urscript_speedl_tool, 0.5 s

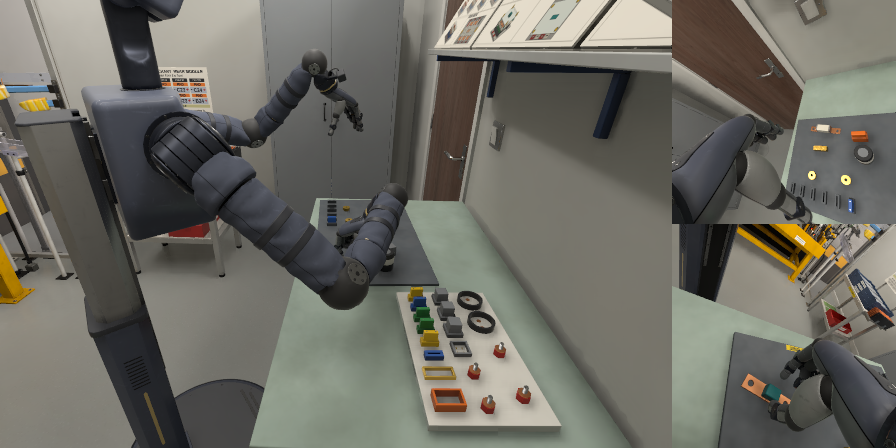R 41 522 816, 0 100 0, -90 1 44, 19, tips 15 23 124, 15 70 125, 6 43 74, -10 40 66, -21 39 59. L 33 232 1121, 0 100 0, -81 0 -59, 96, tips 15 12 123, 21 -106 124, 4 -106 125, -13 -107 122, -28 -104 102. Base. Camera 572, 0 45 89, 100 0 0

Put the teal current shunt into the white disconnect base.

speedl(in_tool([0.002, 0.000, 0.031, 0.00, 0.00, 0.00]), a=5) # right
rq_move(205) # right
set_thumb([0.000, 0.000, 0.000]) # right
set_index([0.000, 0.000, 0.000]) # right
set_middle([0.000, 0.000, 0.000]) # right
set_ring([0.000, 0.000, 0.000]) # right
set_little([0.000, 0.000, 0.000]) # right
speedl(in_tool([0.000, 0.000, 0.000, 0.00, 0.00, 0.00]), a=5) # left
rq_move(0) # left
set_thumb([0.000, 0.000, 0.000]) # left
set_index([0.000, 0.000, 0.000]) # left
set_middle([0.000, 0.000, 0.000]) # left
set_ring([0.000, 0.000, 0.000]) # left
set_little([0.000, 0.000, 0.000]) # left
set_base([0.000, 0.000, 0.000])
